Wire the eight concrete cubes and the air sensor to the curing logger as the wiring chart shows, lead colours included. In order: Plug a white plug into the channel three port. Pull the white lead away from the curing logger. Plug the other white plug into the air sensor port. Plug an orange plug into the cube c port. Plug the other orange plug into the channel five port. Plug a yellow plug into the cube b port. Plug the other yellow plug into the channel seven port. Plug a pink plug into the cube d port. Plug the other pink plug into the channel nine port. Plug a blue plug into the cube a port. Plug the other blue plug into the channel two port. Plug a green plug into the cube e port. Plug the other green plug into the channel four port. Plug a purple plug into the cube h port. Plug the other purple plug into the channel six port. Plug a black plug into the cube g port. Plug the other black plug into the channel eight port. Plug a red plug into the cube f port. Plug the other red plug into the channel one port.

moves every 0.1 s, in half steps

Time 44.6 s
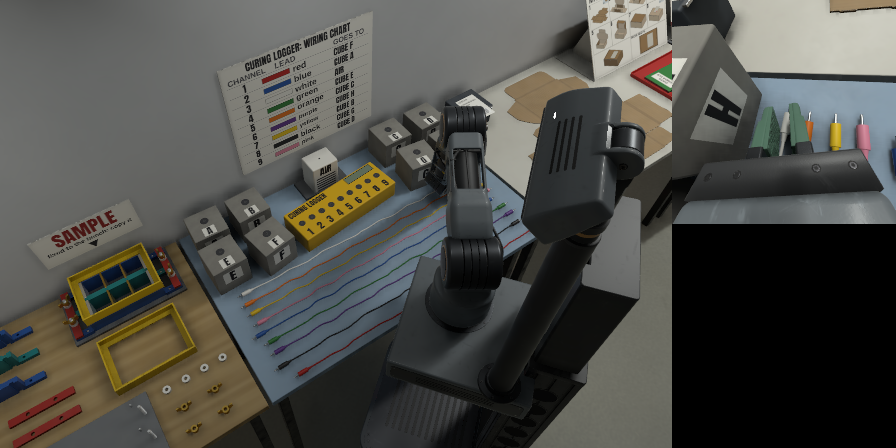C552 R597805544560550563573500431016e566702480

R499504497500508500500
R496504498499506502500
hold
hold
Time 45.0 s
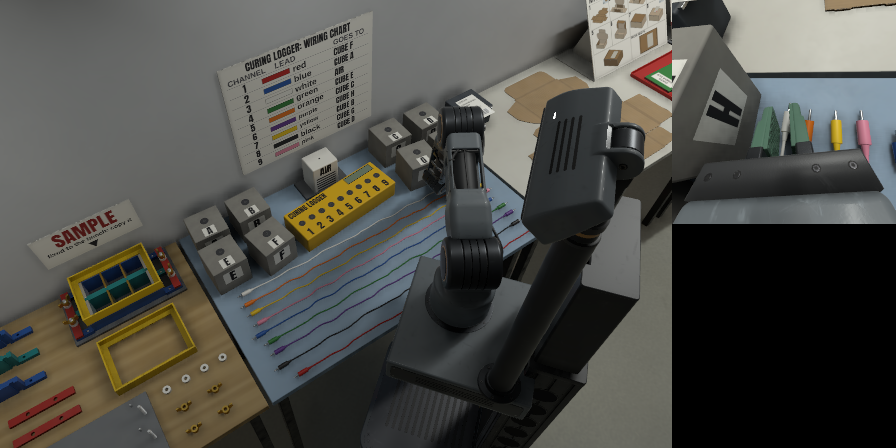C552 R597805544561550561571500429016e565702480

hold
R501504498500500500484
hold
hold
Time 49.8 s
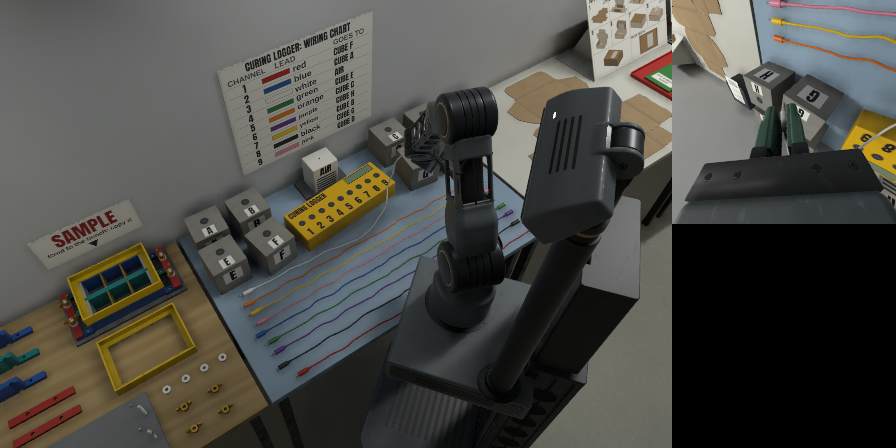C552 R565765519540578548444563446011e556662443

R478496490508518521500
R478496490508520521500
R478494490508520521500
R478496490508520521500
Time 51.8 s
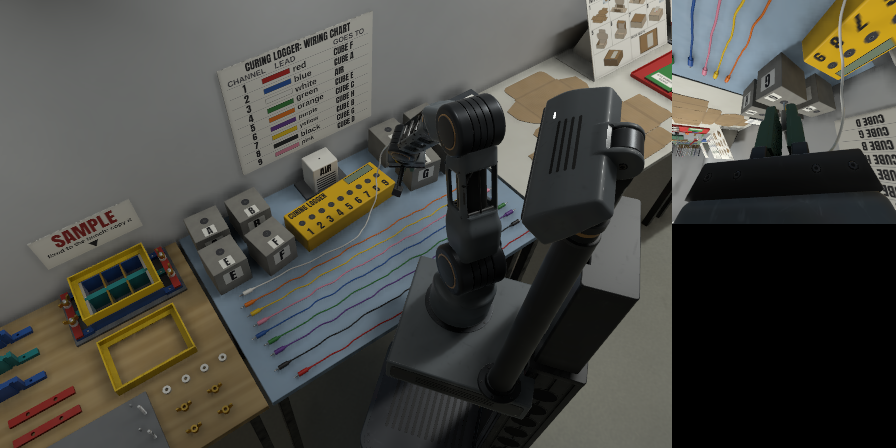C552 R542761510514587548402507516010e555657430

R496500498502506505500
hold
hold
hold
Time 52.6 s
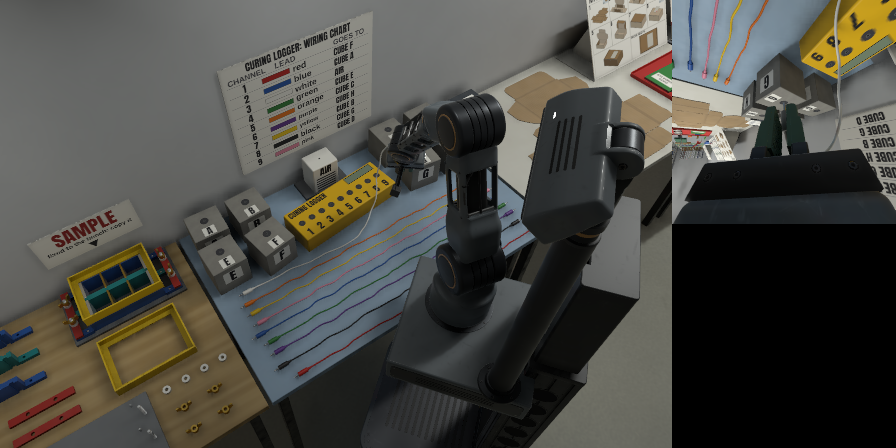C552 R542761509513587548402505517010e555657430

R476504491500494500500
R458508485500490500500
R440510477500486500500
R428512474499484502500
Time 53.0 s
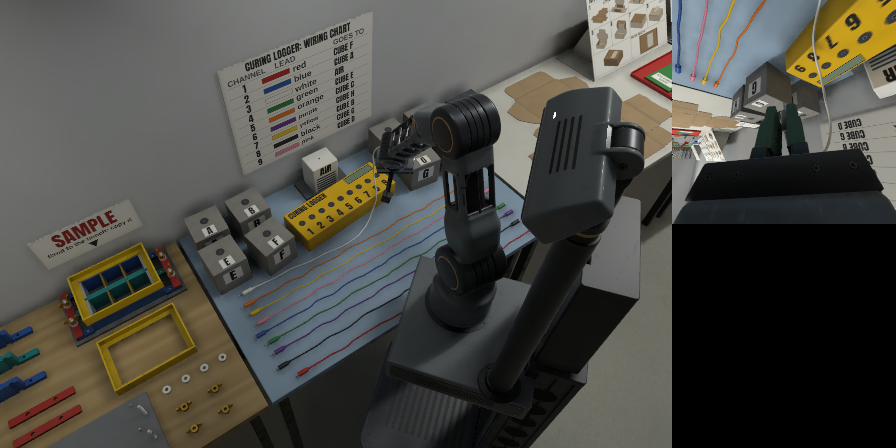C552 R532763506509587549401505510010e553657430

R423514471501480503500
R421514470501480503500
R422514469501480503500
R424514469500480500500
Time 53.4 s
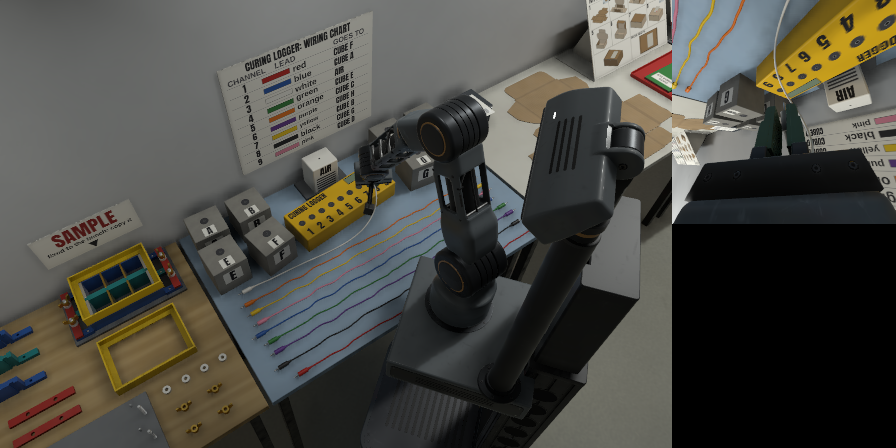C552 R515766500501586551400504496010e548658430

R423516471500482500500
R421516470501482503500
R423516471501480503500
R427516473501480503500
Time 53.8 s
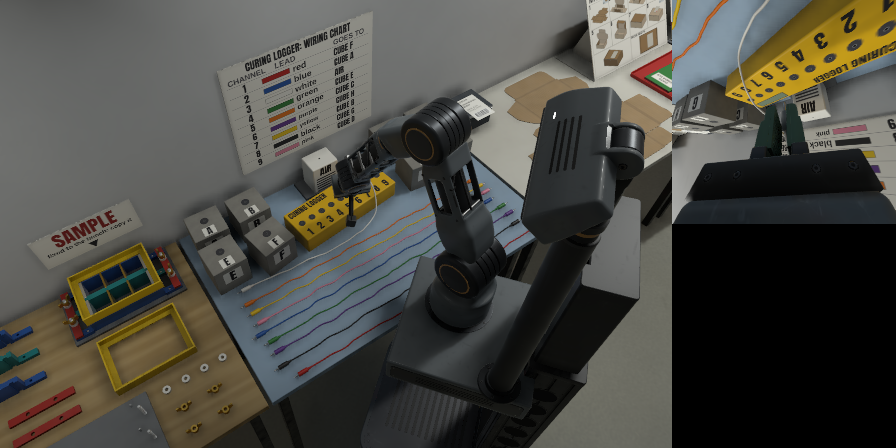C552 R499769494494586551402504482010e541660431

R431518477501482503500
R439520483500486500500
R454524494500490500500
R468530503500492500500
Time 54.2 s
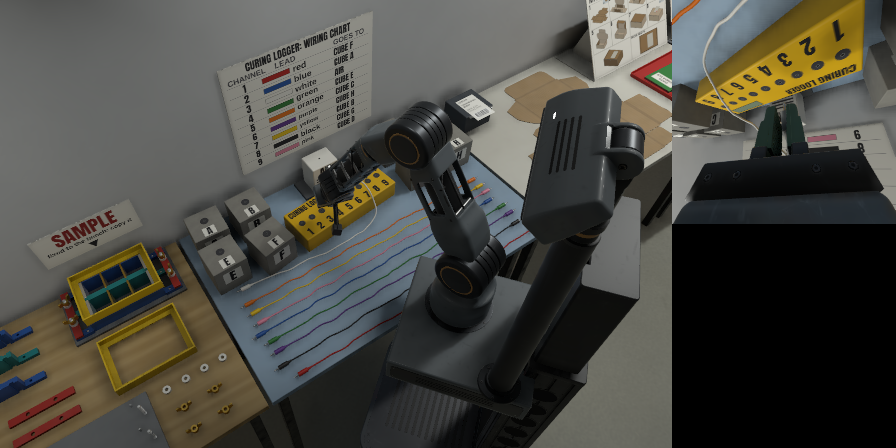C552 R488774491489586550404503473010e533663432

R477532512499494502500
R483532514499496502500
R486534516500496500500
R484534515
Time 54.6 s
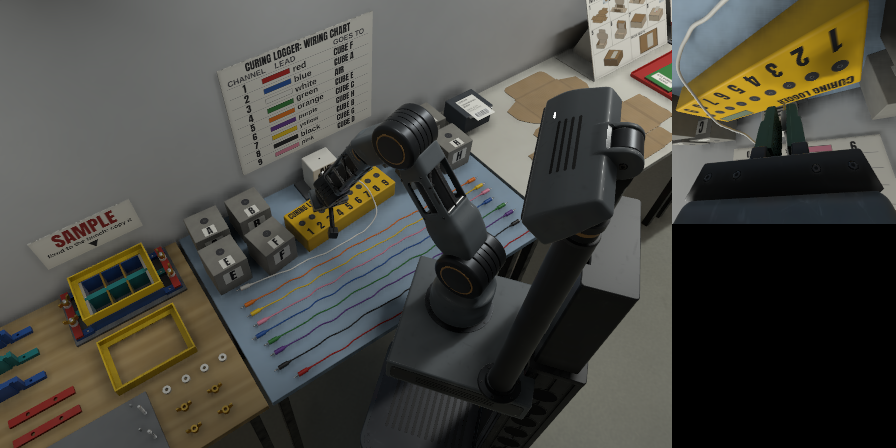C552 R484781494487586550405503470010e528668437

R486528511500498500500
R490522508
R493512506502498501500
R497506503
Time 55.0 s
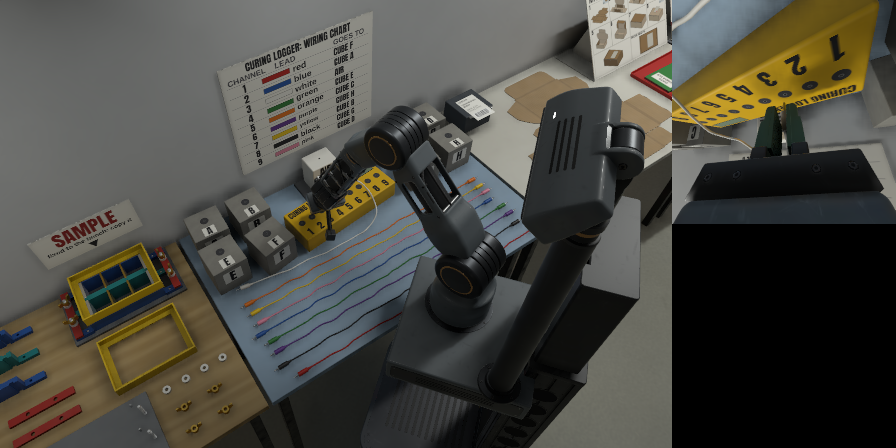C552 R482785496486586550405503469010e524672440

R497502501
hold
hold
hold
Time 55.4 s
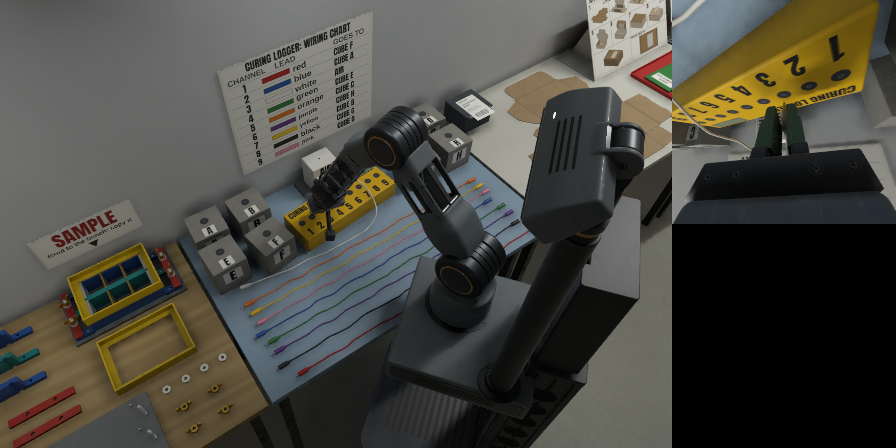C552 R482785496486585550405503469010e524672441

hold
hold
hold
R500502500
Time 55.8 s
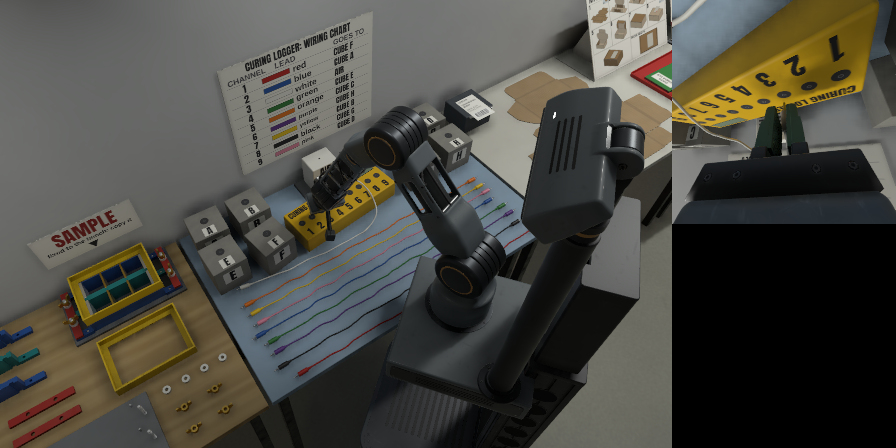C552 R482785496486585550405503469010e524672441

R500504500497500501500
R500508500
R500510500
R500512500
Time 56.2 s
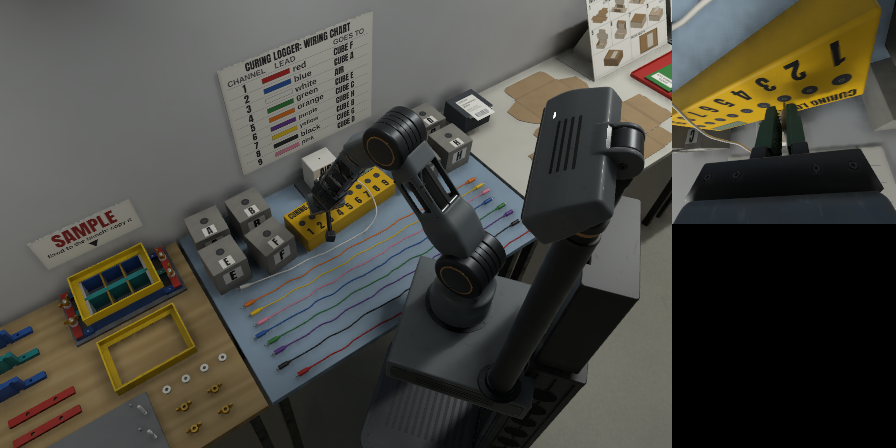C552 R482787496486586549405502469010e524673441

R500512500
R500510500
R500508500
R500506500
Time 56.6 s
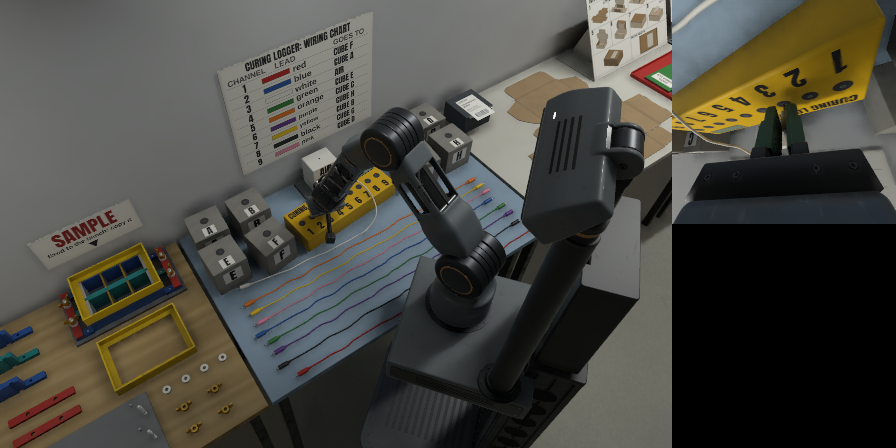C552 R481789496486586549405502469010e523674442

R500506500
hold
hold
hold
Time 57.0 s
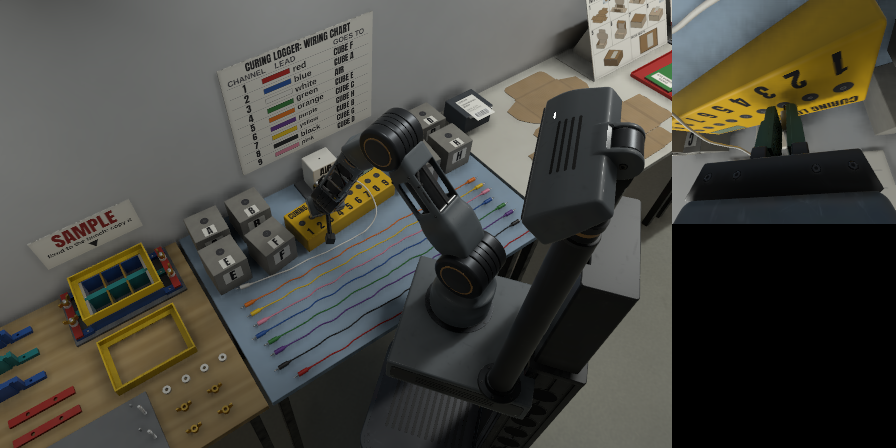C552 R481789496486586549405502469010e522675442

hold
hold
R502504501
R500506500
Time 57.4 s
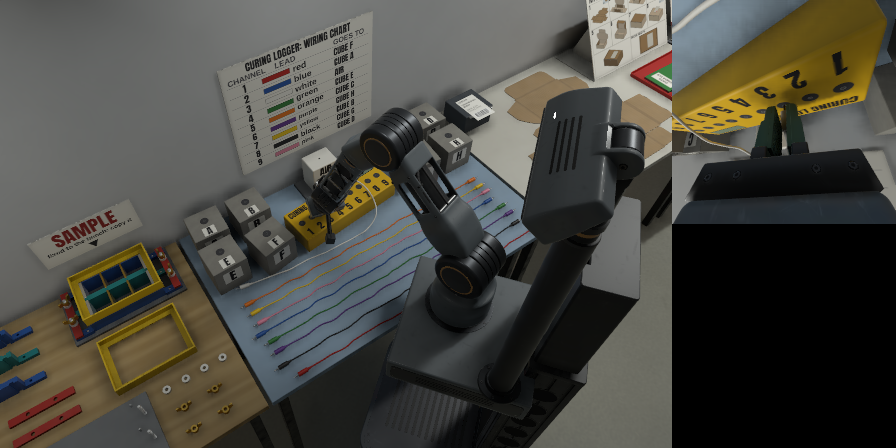C552 R481789496486586549405502469010e522675442

R500508500
R500510500
R500510500
R500510500
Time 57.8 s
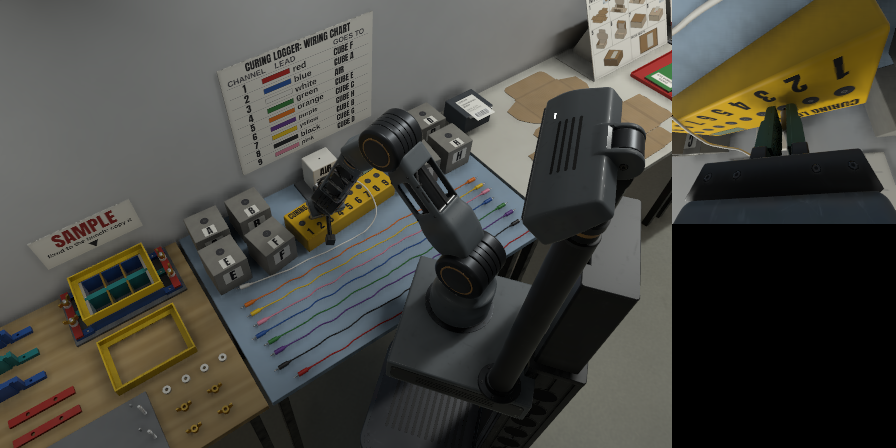C552 R481791496486586550405502469010e522675443

R500512500
R502514501
R502514501
hold
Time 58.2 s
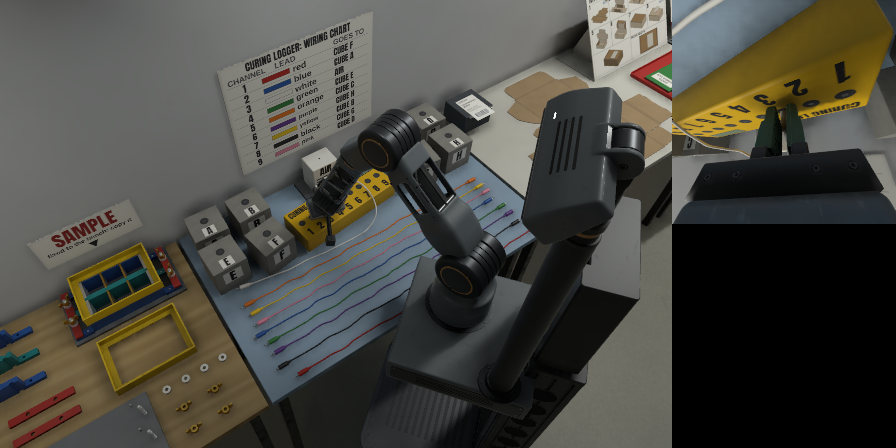C552 R481792496486586550405502469010e521676443

hold
hold
hold
hold
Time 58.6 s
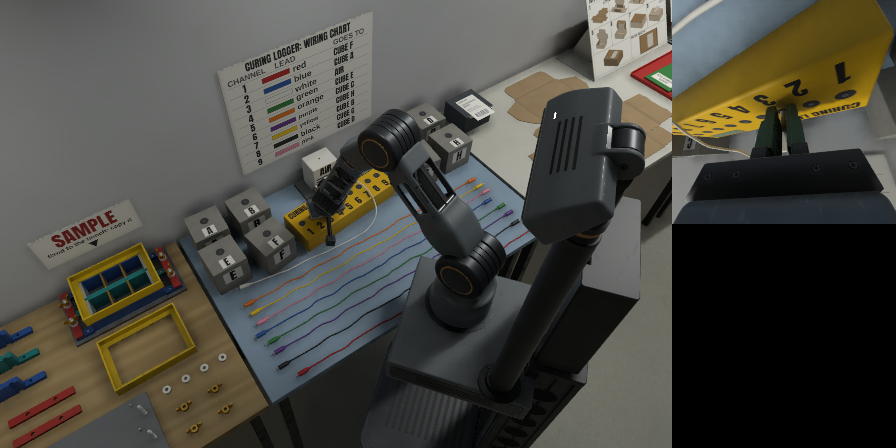C552 R481792496486586550405502469010e521676443

R502510501
R502512501
R502512501
hold
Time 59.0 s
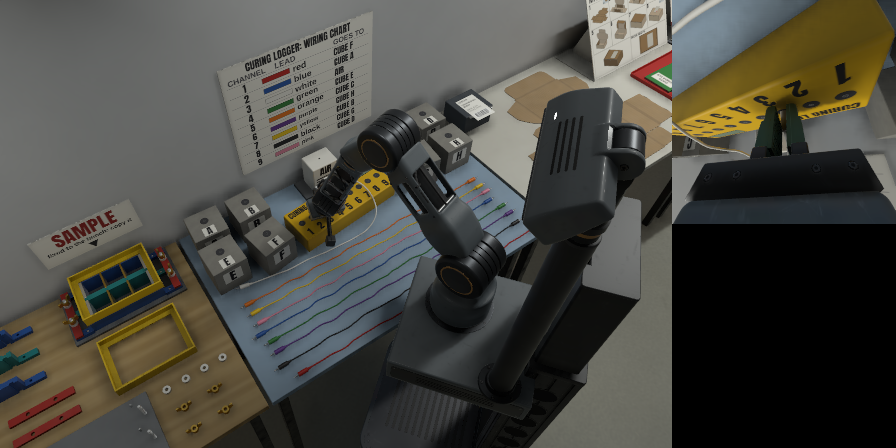C552 R481792496485585550405502469010e521676443

R502514501
R502514501496500498500
hold
hold
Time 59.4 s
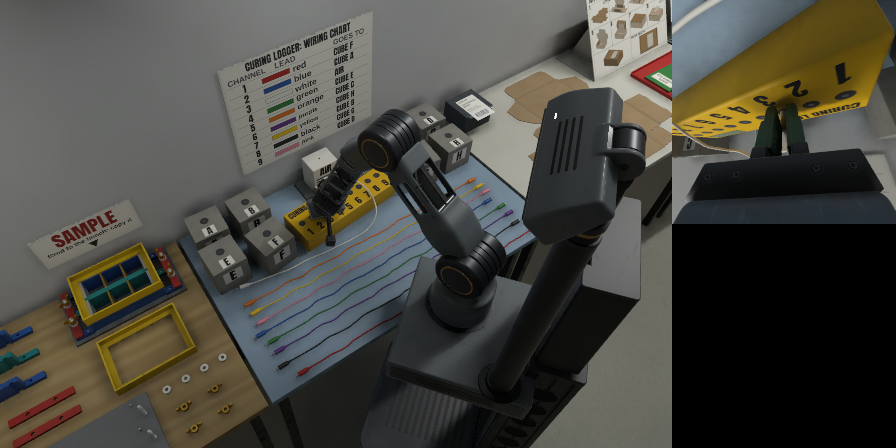C552 R481792496485585550405502469010e521676443

R502510501
R502506501
R503502499
R503498499
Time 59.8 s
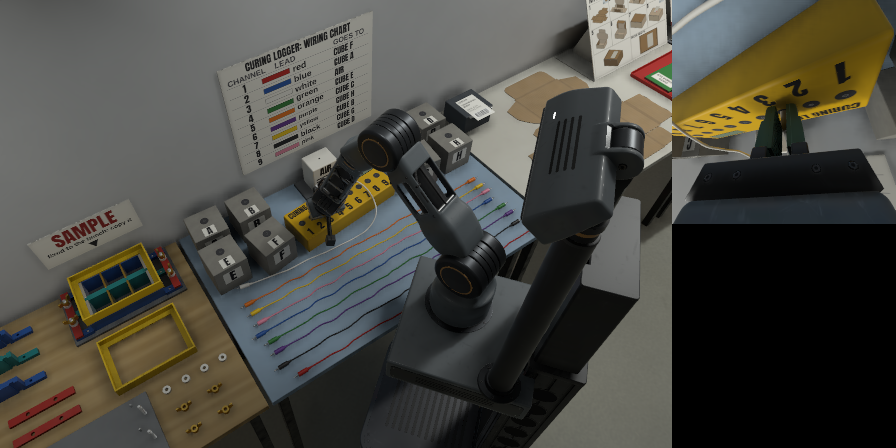C552 R481792496485586549405502469010e521676443

R503496499
R501494498
hold
hold
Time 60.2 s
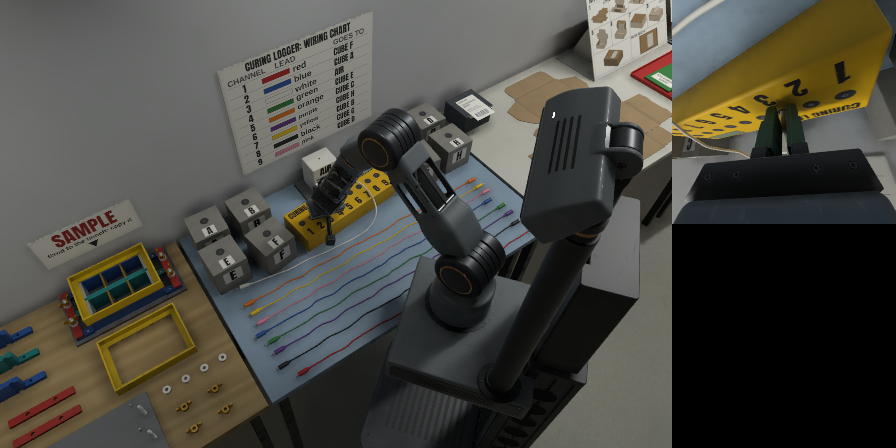C552 R481792496486586548405502469010e522676443

R501496498
R501498498502500501514
R501500498502500501511
hold
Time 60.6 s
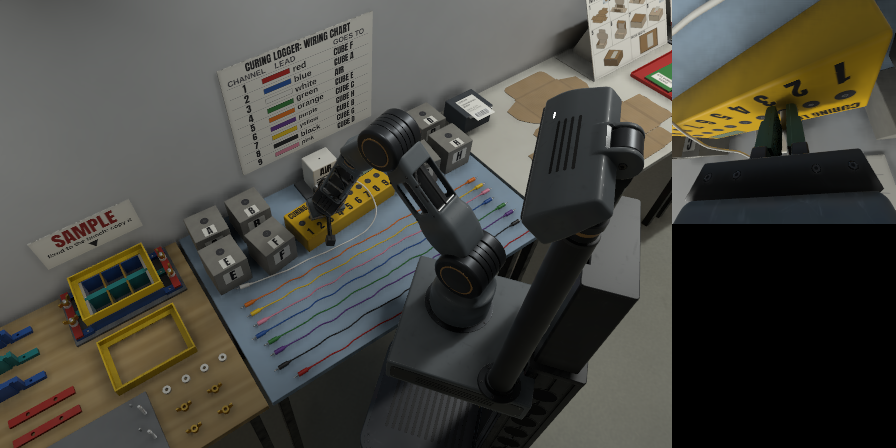C552 R481792496485586549405502469010e521676443

hold
hold
hold
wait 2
R501500503
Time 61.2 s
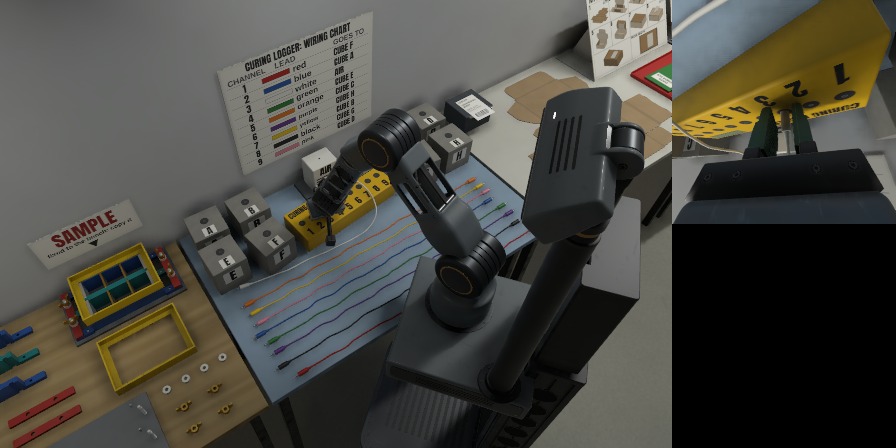C552 R481792496485586549405502469021e521676443

hold
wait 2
R501498498
R501494498
R501484494
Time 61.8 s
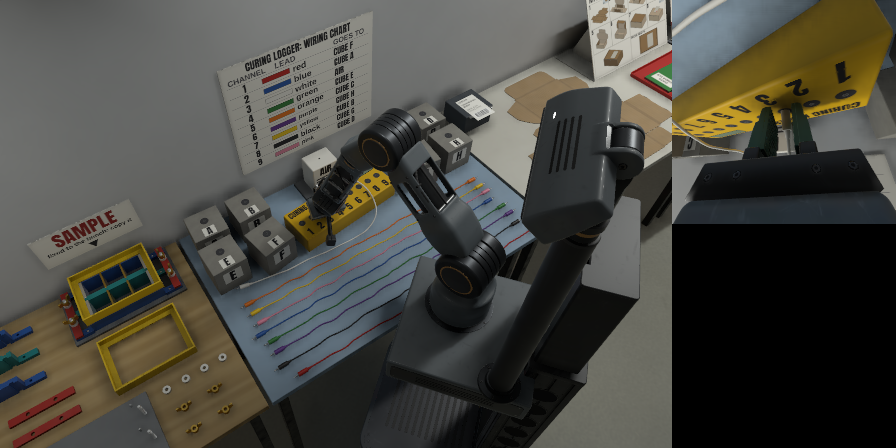C552 R482791496485586549405502469021e522675443

R502474490
R505464485498502499500
R508458482498504499500
R516458485497510503500
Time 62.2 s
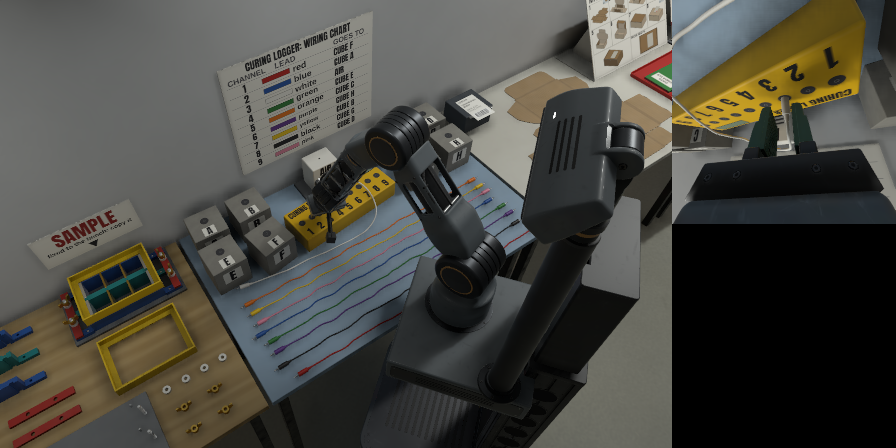C552 R483784493486586549405502470021e525670439

R523462488494518504500
R530468492489526504500
R531474490487530505503
R533480486485532504500
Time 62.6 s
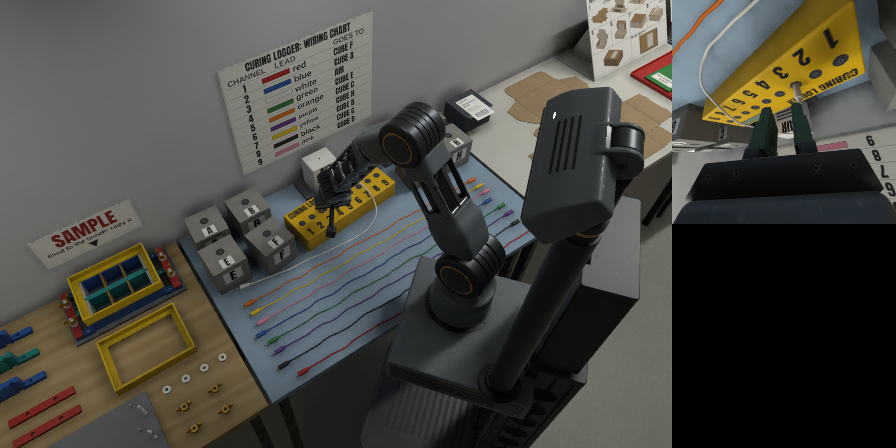C552 R488777491491589545401497486021e532665435

R533484482482532505500
R531490477480530504496
R528494473478528505495
R524498467476528504500
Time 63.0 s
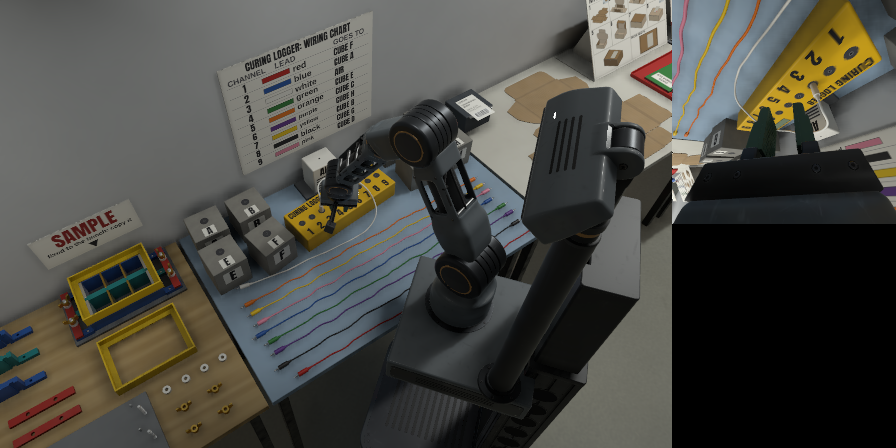C552 R495775486496594533401493509024e536662432

R521502463475528506505
R518504462475526506500
R514506460472524507500
R509506456471522506500
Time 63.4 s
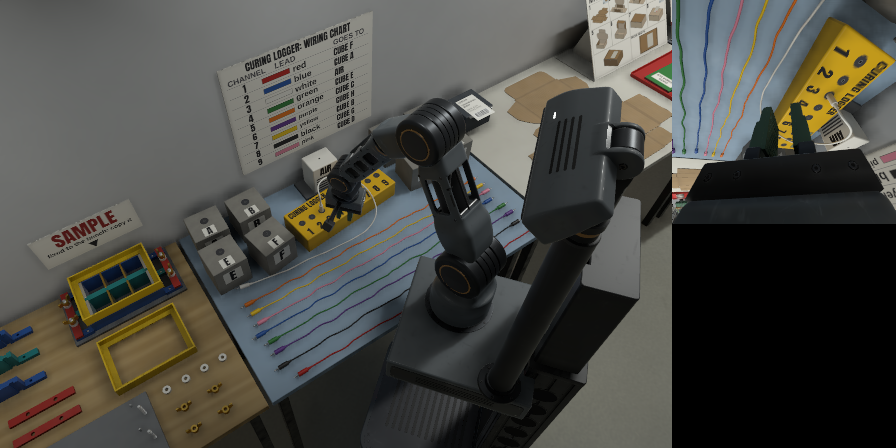C552 R498775478497599516405492529019e539661432

R505506456472522509500
R500506456471522511500
R498506455471520511503
R493506457471518511500
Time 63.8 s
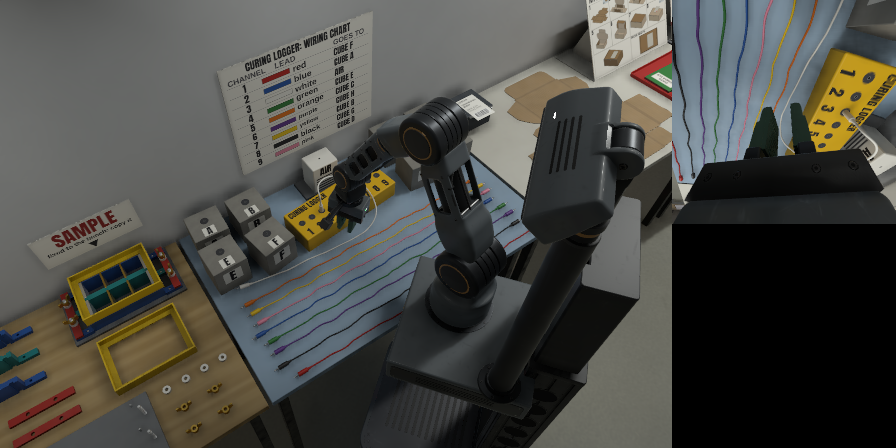C552 R499776468490599496411493545019e540661432

R489504457470518513500
R485504460471520515500
R484502462471520515503
R481500465473518516495
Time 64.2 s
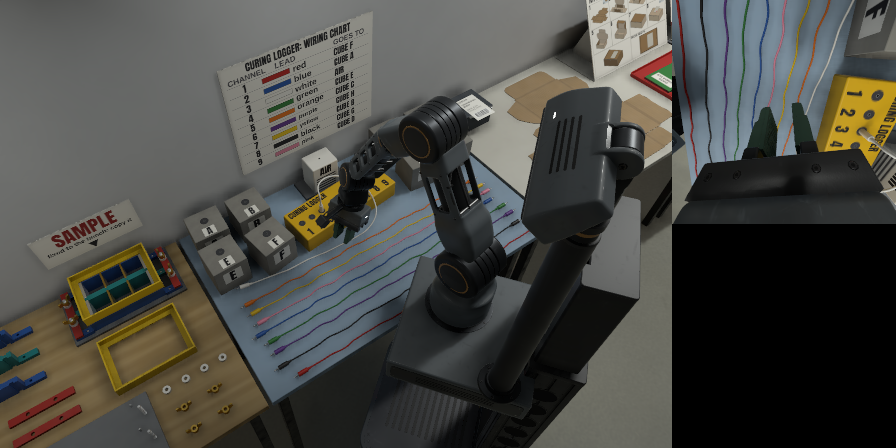C552 R496777460479595478419495558022e540661434

R479500468475518517494
R478500472474520519500
R474498475474520519500
R472496480476520520500
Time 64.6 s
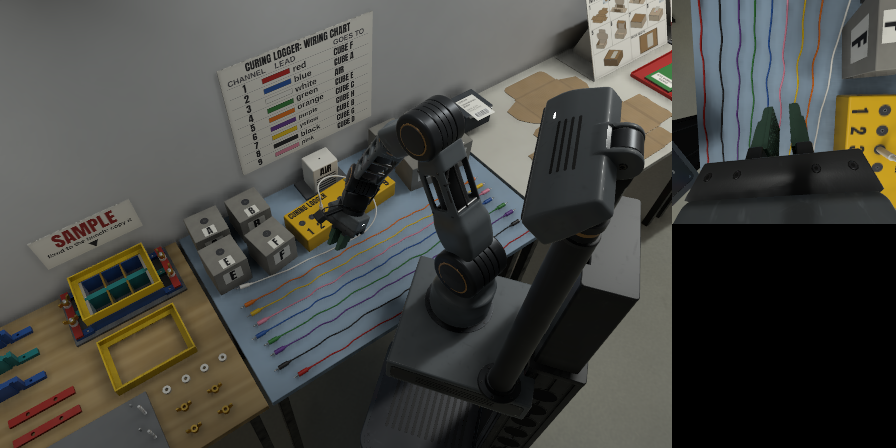C552 R491777453463586465428497570016e539663436

R472498485477522520500
R472498489481522522500
R474498495482522520500
R474498499484524521500
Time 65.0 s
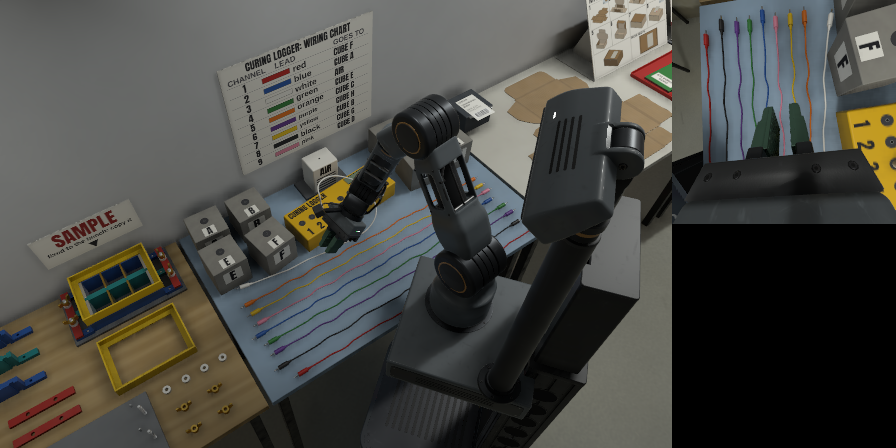C552 R485777451445573461441498580016e537665440

R473500505484526521500
R475500511486528520500
R480502515488528521500
R483506518491528520500
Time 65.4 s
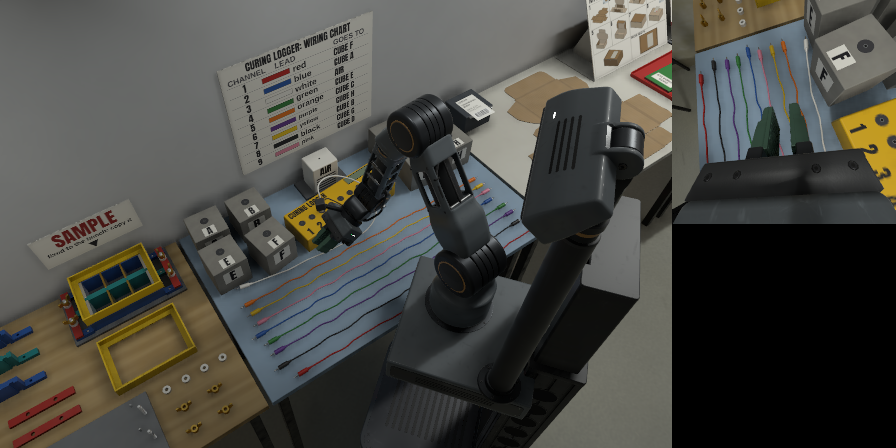C552 R480777453427560467458499591016e535668444

R483514523492528516500
R483524523494522513500
R485534519498516510500
R485546517
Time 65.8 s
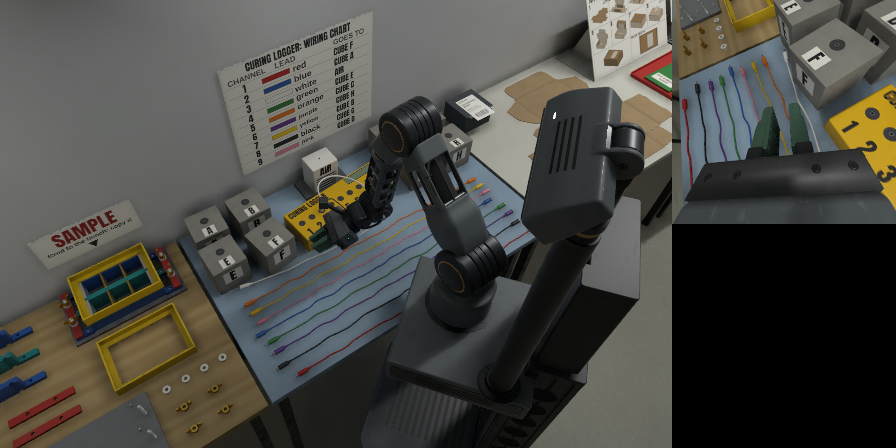C552 R476781458417551477473500596016e531674451

R485554513499504502500
R483558512
R484556510
R487548509
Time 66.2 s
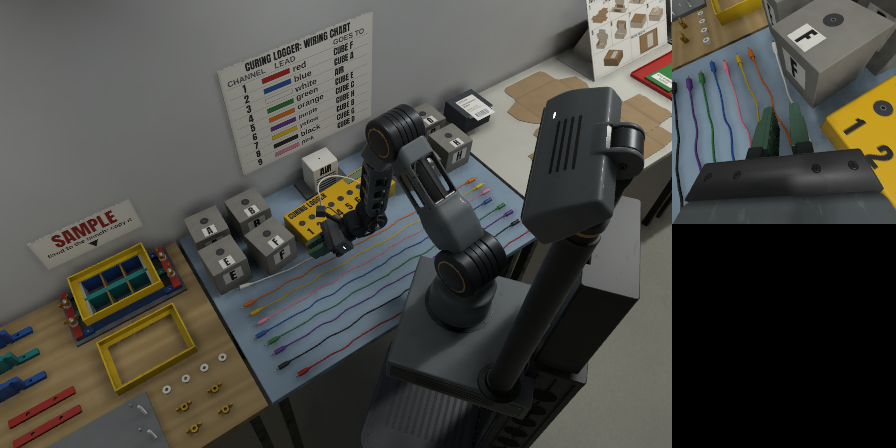C552 R473793460416550478475500597016e525685458

R490540508
R495526506
R497512503
R498504499
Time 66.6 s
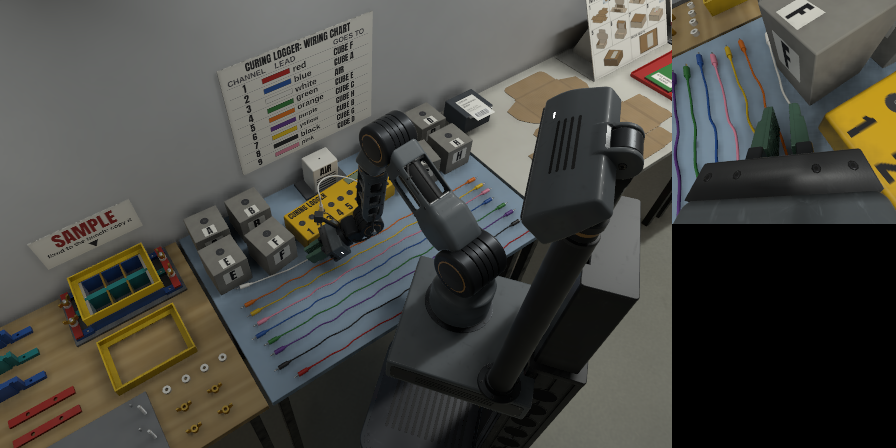C552 R471799462416550478475500597016e523691460

hold
hold
hold
R501500503
R500500504500502500500
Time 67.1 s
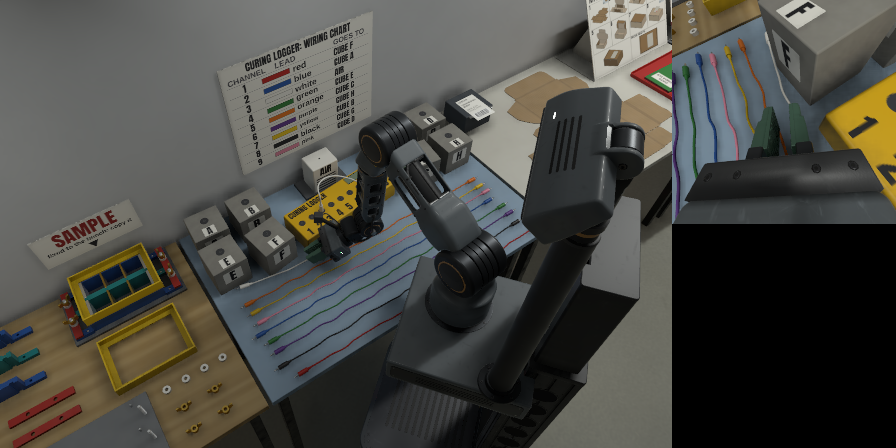C552 R471799462416550478475500597016e522691460

R497502505500506500500
R496504505500510500500
R495506506500516500500
R493506510500518500500
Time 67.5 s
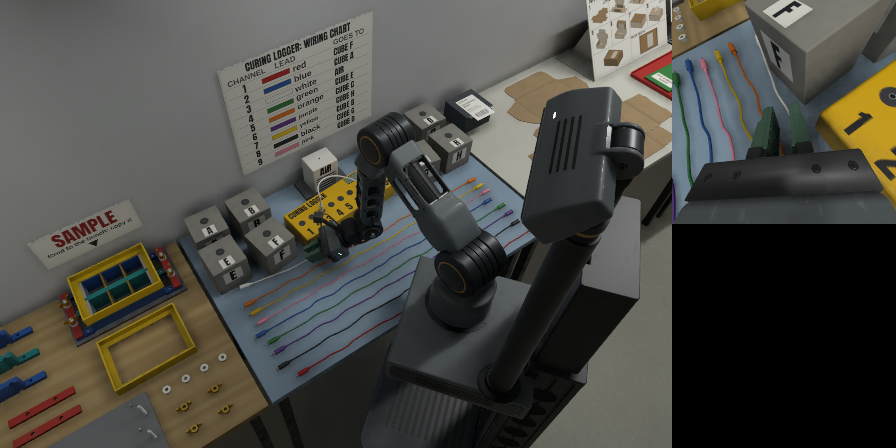C552 R470800463415550486484500599016e522691460

R493506510500518500500
R493506510500520500500
R493508510500518500500
R496510509500516500500
